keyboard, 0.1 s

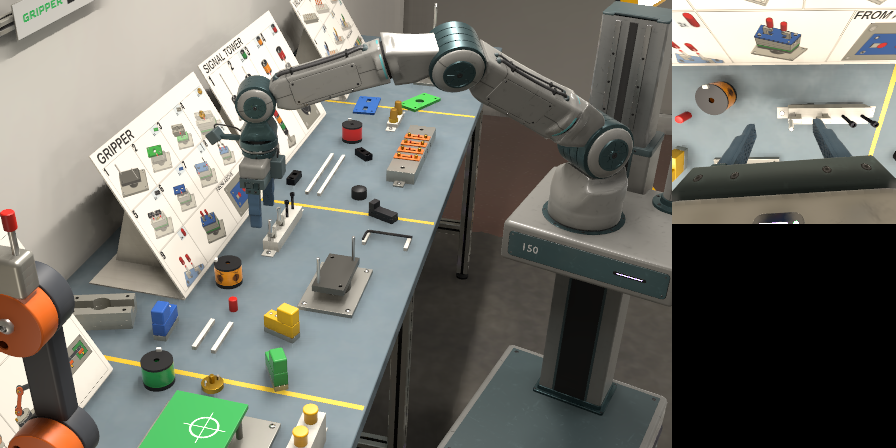R -139 805 1435, 0 100 0, 20 -1 98, 75. Base. Camera 899, 0 50 86, 100 0 0

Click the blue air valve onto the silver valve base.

> a1 s2
